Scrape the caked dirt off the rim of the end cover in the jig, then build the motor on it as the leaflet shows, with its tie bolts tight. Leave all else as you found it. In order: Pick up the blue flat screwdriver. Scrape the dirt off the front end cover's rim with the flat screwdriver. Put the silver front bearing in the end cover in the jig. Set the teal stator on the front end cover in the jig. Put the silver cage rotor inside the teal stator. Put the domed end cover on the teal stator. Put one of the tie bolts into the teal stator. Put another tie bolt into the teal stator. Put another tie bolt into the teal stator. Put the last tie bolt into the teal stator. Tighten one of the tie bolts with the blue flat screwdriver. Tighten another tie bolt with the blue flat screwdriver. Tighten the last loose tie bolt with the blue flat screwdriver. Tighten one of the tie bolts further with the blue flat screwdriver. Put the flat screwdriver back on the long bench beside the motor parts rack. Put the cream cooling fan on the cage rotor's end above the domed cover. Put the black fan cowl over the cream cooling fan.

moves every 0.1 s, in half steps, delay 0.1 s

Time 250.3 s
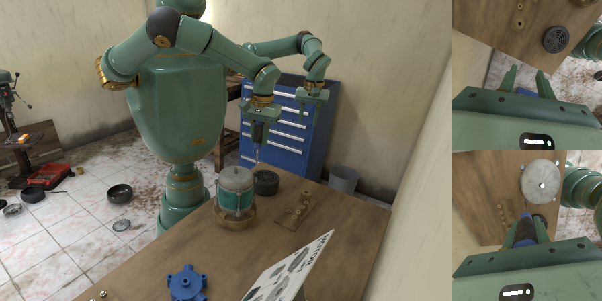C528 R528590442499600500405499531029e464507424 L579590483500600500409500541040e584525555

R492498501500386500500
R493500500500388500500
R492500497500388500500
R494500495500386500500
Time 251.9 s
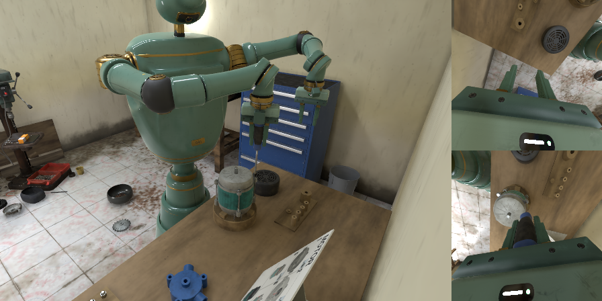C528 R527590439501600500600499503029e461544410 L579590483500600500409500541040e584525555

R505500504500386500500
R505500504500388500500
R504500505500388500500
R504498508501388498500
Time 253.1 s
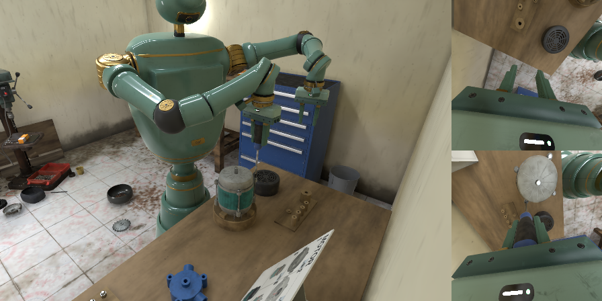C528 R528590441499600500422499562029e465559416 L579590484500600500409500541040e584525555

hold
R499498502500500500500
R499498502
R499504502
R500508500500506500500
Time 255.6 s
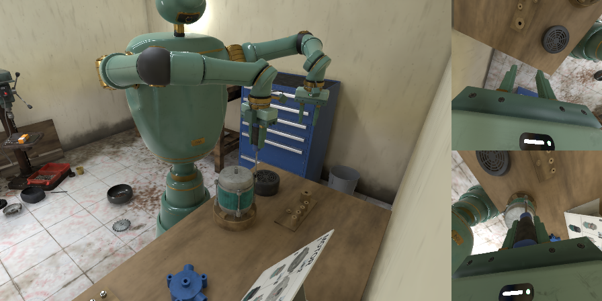C528 R526591440501600499553499415029e460524412 L579590484500600500409500541040e584525555

R499504502500506500500
hold
hold
R496504502503534500500
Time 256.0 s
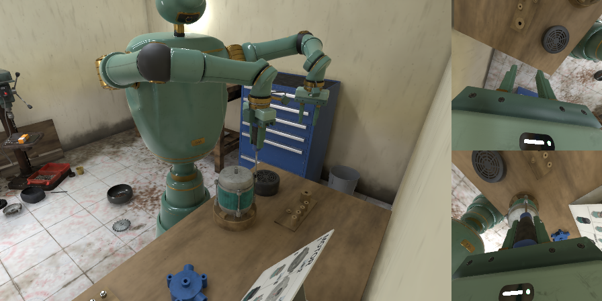C528 R526591440501600498549498413029e460524412 L579590484500600500409500541040e584525555

R496506505503566500500
R496506505500578500500
R498506506500574500500
R499506504502548501500
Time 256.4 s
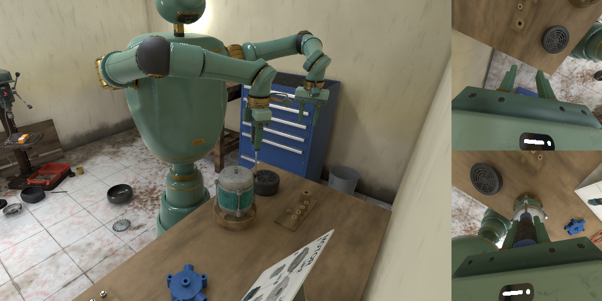C528 R526591441501600498506498400029e460518414 L579590484500600500409500541040e584525555

R499506502502520501500
hold
hold
R498506503502524501500
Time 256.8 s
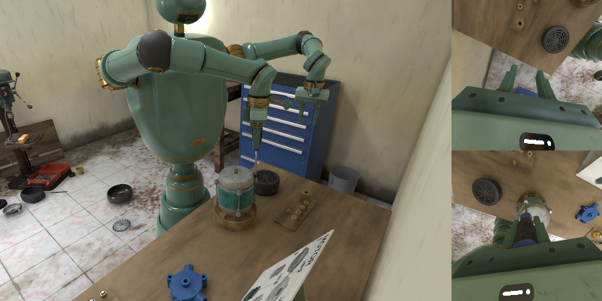C528 R526591441500600499493499400029e460518414 L579590484500600500409500541040e584525555

R499506504502546501500
R499506504502552501500
R499506504502550501500
R499506504500534500500
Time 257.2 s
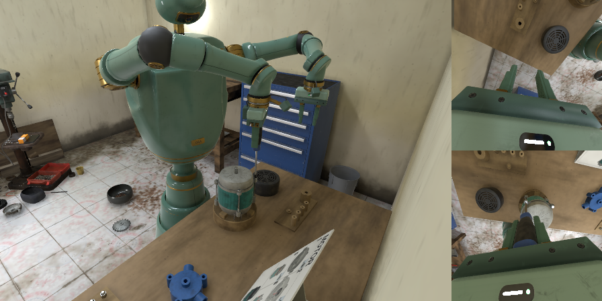C528 R526591441500600499464499407029e461514417 L579590484500600500409500541040e584525555

hold
hold
R499506502502516501500
R499506502502528501500
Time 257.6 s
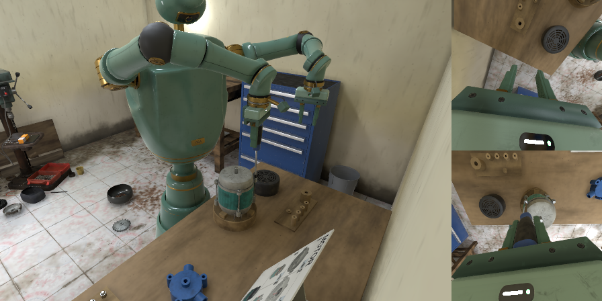C528 R526591441500600498455498411029e461513417 L579590484500600500409500541040e584525555

R500506503502532501500
R500506503502530501500
R500506503502520501500
hold
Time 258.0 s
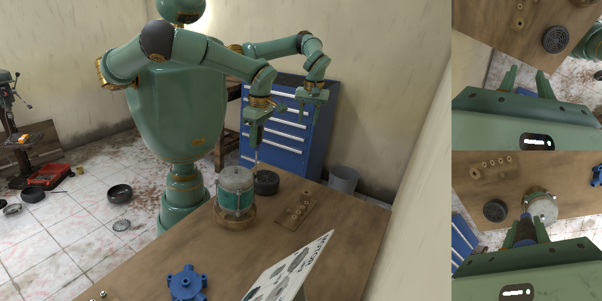C528 R526591441499600498440498420029e462512419 L579590484500600500409500541040e584525555

R498506503
hold
R498506503503504500500
R499504502503492500500
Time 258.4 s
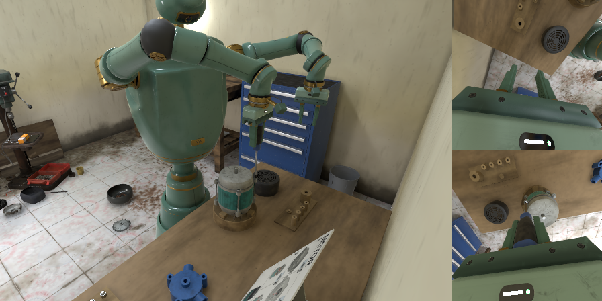C528 R526591441499600498439498421029e462512419 L579590484500600500409500541040e584525555

R497502500502480501500
R499498502502484501500
R496492502502490501500
R496482502503476500500
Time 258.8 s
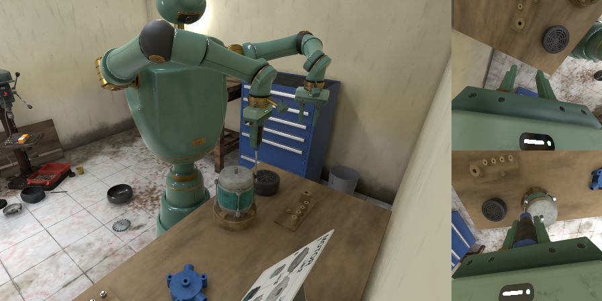C528 R526591441499600498447498415029e461512418 L579590483500600500409500541040e584525555

R497474500501456498500
R498472496500430500500
R496472495500408500500
R495474496500398500500
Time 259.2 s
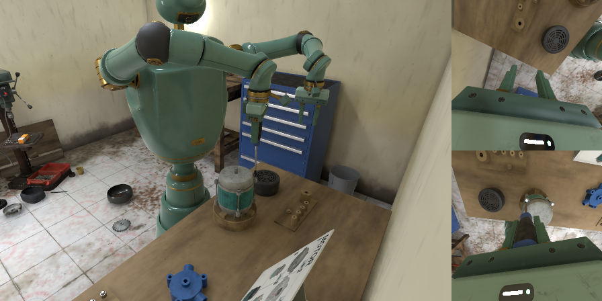C528 R526585441500600499487499401029e459515414 L579590484500600500409500541040e584525555

R492476501500398500500
R485478507500398500500
R482480512498398499500
R482482514498398499500
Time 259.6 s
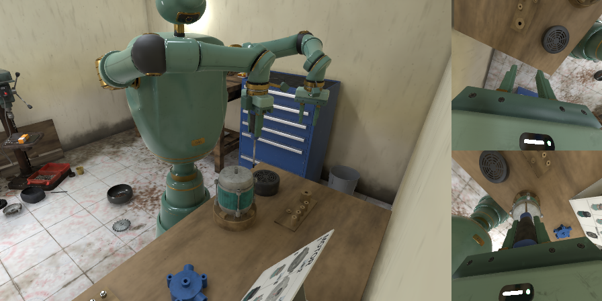C528 R523580442501600500560499420029e457521410 L579590484500600500409500541040e584525555

R481484513499396502500
R480488518499398502500
R476492522500398500500
R475498524500398500500
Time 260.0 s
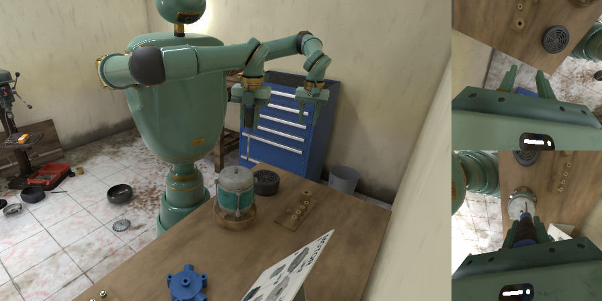C528 R518577445501600500599499487029e456527408 L579590483500600500409500541040e584525555

R475500524500398500500
R477502525500398500500
R478504524500398500500
R483508520499398502500e511550505
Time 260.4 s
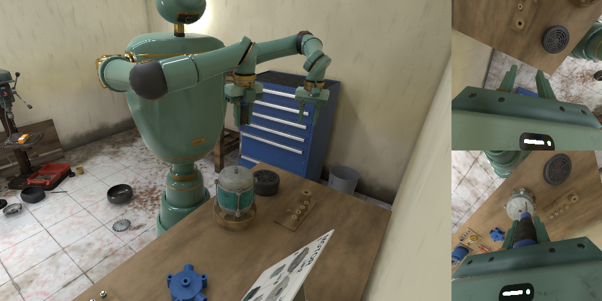C528 R513578450501600501579498561029e457536407 L579590483500600500409500541040e584525555

R488512516499398502500
R491516516500398500500
R492518514500400500500e509542509
R492516511500398500500e505530506
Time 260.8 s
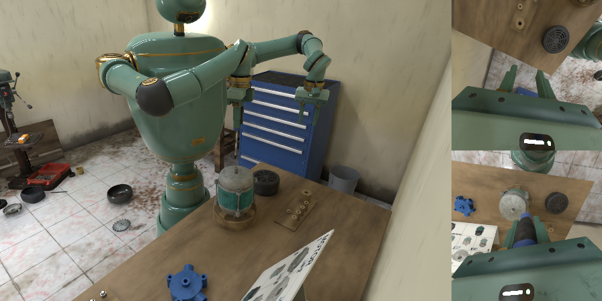C528 R511580453500600501513499599029e459547408 L579590484500600500409500541040e584525555

R492516511500398500500e500514500
R493516510500398500500e500516503
R493518507500400500500e500520503
R494518505502420501500e497514500
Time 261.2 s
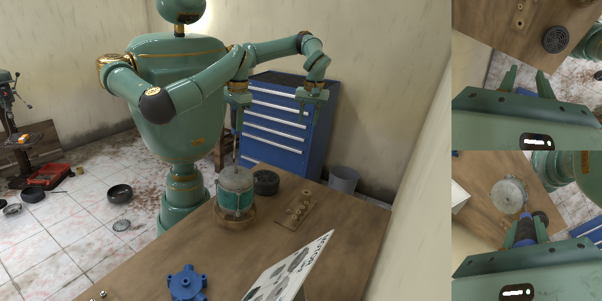C528 R510584455500600500447499585029e459550409 L579590483500600500409500541040e584525555

R498516503502444501500e499514502
R499508502500470500500
R499502502
R499498502500498500500
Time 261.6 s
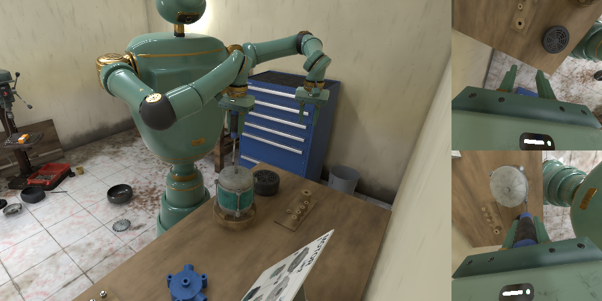C528 R509587456499600501415499553029e459553409 L579590483500600500409500541040e584525555

hold
hold
hold
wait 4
R498506499
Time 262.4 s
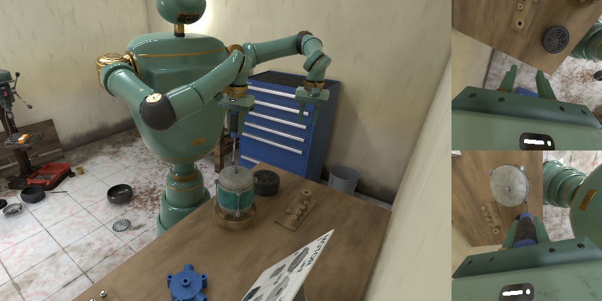C528 R509587456499600501415499553029e459553409 L579590483500600500409500541040e584525555

R500514497
R500514497498500499500
R498510499498508499500
R500506497500550500500
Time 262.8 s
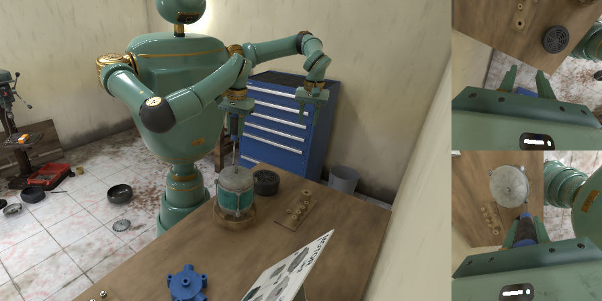C528 R509589456499600500416499554029e458555409 L579590484500600500409500541040e584525555

R502506494500594500500
R502506494499614502500e494460488
R500506493499620502500
R497506493499620502500
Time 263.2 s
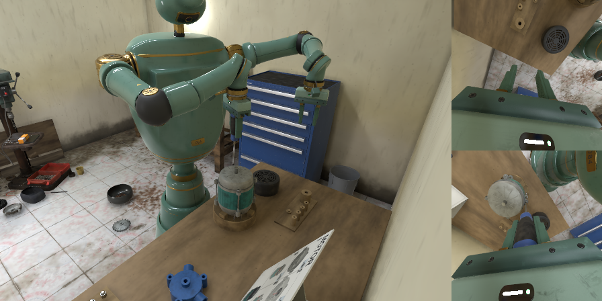C528 R510589455500600502479498598029e457547407 L579590484500600500409500541040e584525555

R497506493499620502500
R495506494498618503500
R495506494499618504500e497454500
R494506495499618504500e498454503
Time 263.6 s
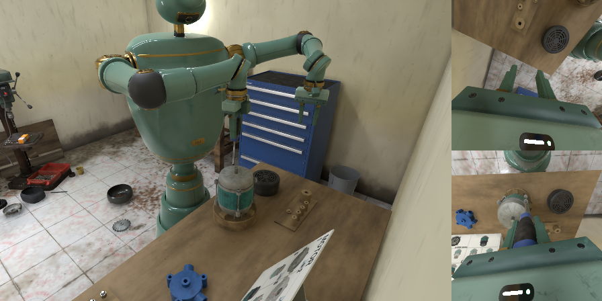C528 R509590454502600502564498577029e455536405 L579590484500600500409500541040e584525555

R492506497499620504500e500450507
R491506499499618504500
R491506499499618504500
R492506501500618503500
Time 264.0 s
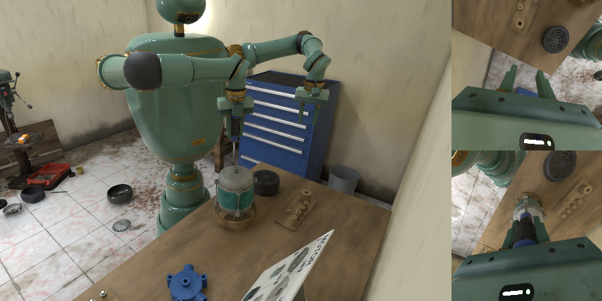C528 R508590454502600501600498498029e454524407 L579590484500600500409500541040e584525555

R492506501500618503500
R492506504500618503500
R494506505500618503500
R494506505500620503500
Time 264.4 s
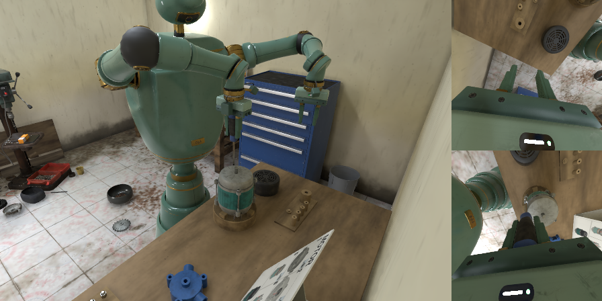C528 R508590454502600500560499420029e453512411 L579590484500600500409500541040e584525555

R494506505500618503500
R496506505500618503500
R498506506500616503500
R499506504500618503500
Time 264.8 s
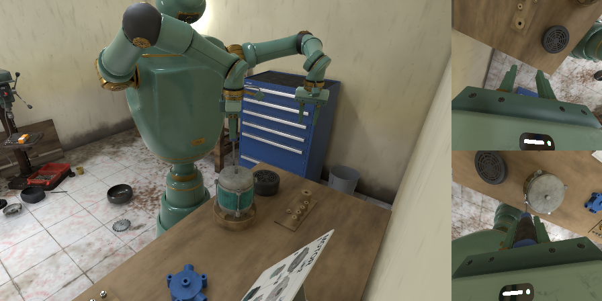C528 R508590455501600499476499403029e454501419 L579590484500600500409500541040e584525555

R501506506500618503500
R502506504499620502500e510466544
R502506504500620500500e508484526
R502506501500620500500e506494512
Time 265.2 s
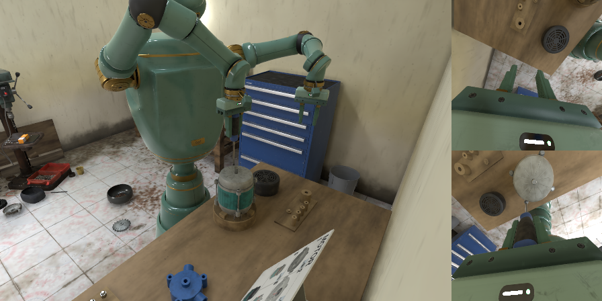C528 R508590456499600500409499458029e456494427 L579590484500600500409500541040e584525555

R503506500500620500500
R504506498500618500500
R503506500499610502500
R501506498497568500500
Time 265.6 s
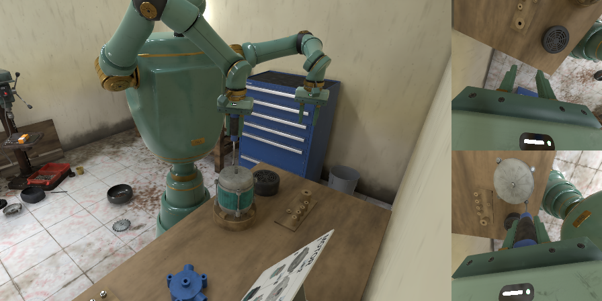C528 R509590455499600501406499534029e456490432 L579590484500600500409500541040e584525555

R498506499497526500500
hold
hold
R500502500
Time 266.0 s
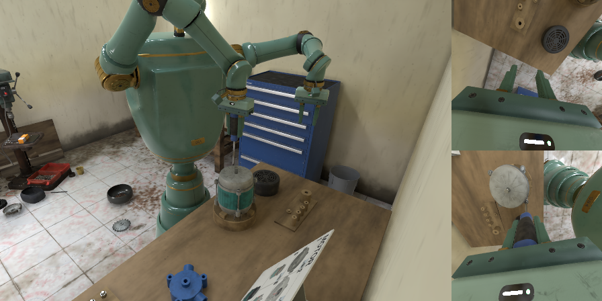C528 R509590455500600501415499553029e457488437 L579590484500600500409500541040e584525555

R500498500497492500500
R497498500500450500500
R495498504500406500500
R492498501500388500500
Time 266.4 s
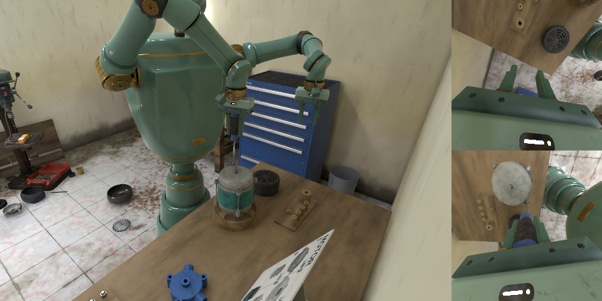C528 R509590456499600500402499518029e457491432 L579590484500600500409500541040e584525555

R493498500500384500500
R494498498500386500500
R494500498500384500500
R495500496500384500500
